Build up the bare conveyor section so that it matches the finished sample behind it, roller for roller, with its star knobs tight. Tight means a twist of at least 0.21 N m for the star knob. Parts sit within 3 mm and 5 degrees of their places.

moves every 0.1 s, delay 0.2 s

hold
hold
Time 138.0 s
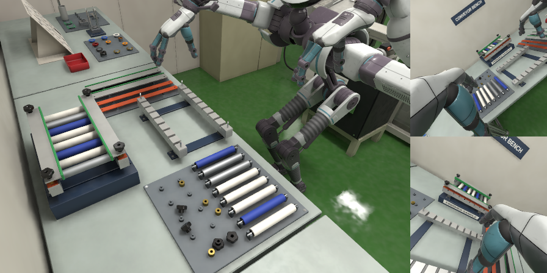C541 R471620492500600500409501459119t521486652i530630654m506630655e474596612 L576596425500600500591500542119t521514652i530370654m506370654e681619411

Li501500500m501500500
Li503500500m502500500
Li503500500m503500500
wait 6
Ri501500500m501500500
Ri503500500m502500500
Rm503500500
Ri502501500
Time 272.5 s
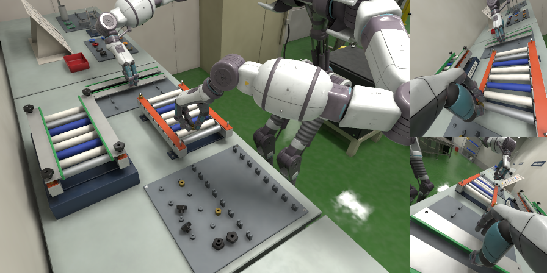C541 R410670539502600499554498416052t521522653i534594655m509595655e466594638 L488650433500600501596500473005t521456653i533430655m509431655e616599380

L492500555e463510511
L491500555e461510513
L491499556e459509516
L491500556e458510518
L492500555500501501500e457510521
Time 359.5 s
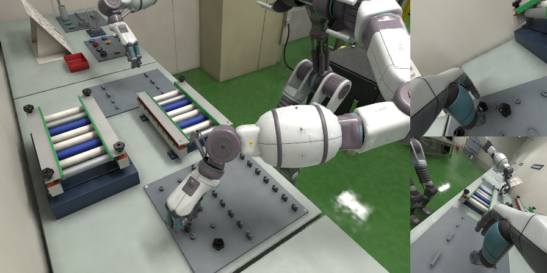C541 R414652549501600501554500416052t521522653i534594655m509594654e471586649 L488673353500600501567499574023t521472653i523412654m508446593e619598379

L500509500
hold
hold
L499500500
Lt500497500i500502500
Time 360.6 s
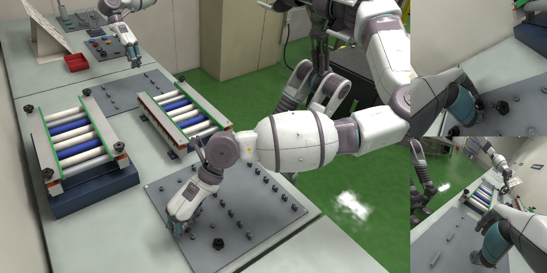C541 R414652549501600501554500416052t521522653i534594655m509594654e471586649 L488677353500600501567500574017t522468653i523416655m508446593e618600380

Lt501488497i502511497m500500496
Lt501482496i502515496
Lm500500496
Lt501483496i502515496m500500496
Lt502483496m500500496
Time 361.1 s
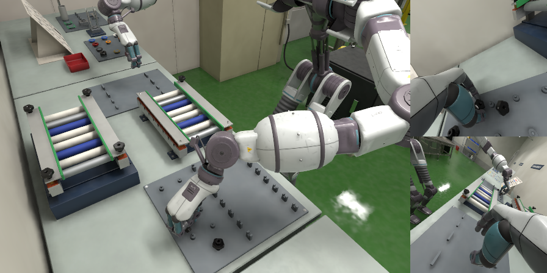C541 R414652549501600501554500416052t521522653i534594655m509594654e471586649 L488677353500600501567500574014t522467653i523419654m509446590e618600380

Lm500500496
Lm500500496
hold
L500498500m500500496
L500494500
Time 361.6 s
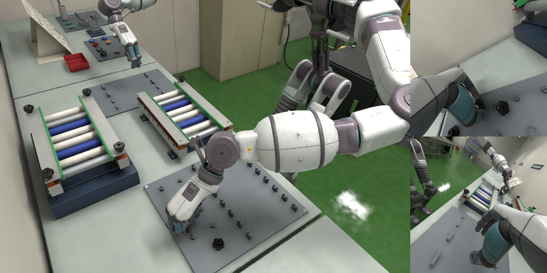C541 R414652549501600501554500416052t521522653i534594655m509594654e471586649 L488677353500600501567500574014t521466653i523418654m509445584e618600380

L500489500e501492499
L501485500m500499498
L501482499
L501484499
L500488500
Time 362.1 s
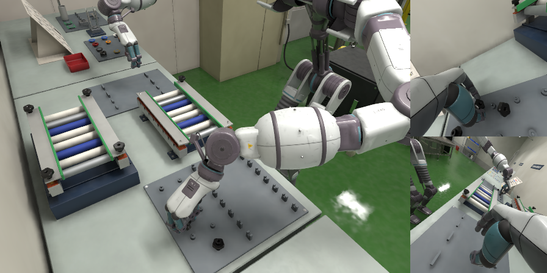C541 R414652549501600501554500416052t521522653i534594655m509594654e471586649 L488673353499600501567500574014t521466653i523418654m509445579e619598379

L499494500
hold
hold
hold
L508497505503500503500
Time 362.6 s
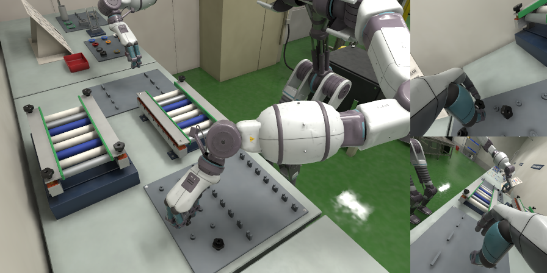C541 R414652549501600501554500416052t521522653i534594655m509594654e471586649 L488668353500600501567500574014t522466653i523418654m509444578e619596379

L516495510506500506500
L527497514509500510500
L533500519511500512500e551497499
L536502521513500513500e555495501
L535501522514500514500e554493503
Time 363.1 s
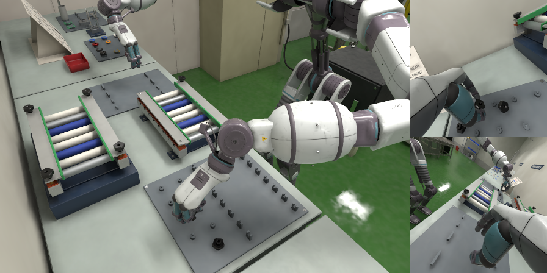C541 R414652549501600501554500416052t521522653i534594655m509594654e471586649 L493666357492599508567500574014t522466653i523418654m509444578e629596379

L536502522514500514500
L536502522514500514500
L536502522515500514500
L536503522515500514500
L536503522514500514500
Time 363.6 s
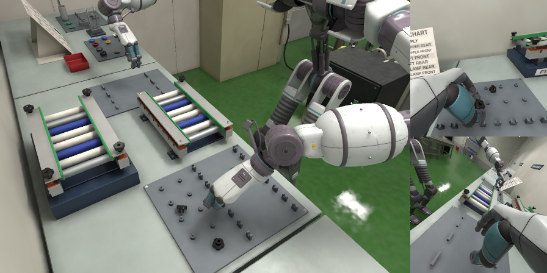C541 R414652549501600501554500416052t521522653i534594655m509594654e471586649 L510667369468591528567500575014t522466653i523418654m509444578e656593381

L535503522513500513500
L532504520513500512500
L527507518511501511500
L519513514509501508500
L512518509506500506500
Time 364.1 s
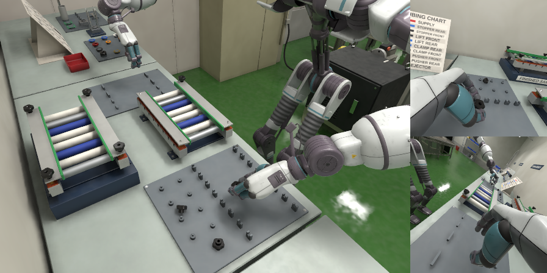C541 R414652549501600501554500416052t521522653i534594655m509594654e471586649 L526667381449573546566500575014t522466653i523418654m509444578e677587387

L506518506
L502514504
L500506502
hold
hold
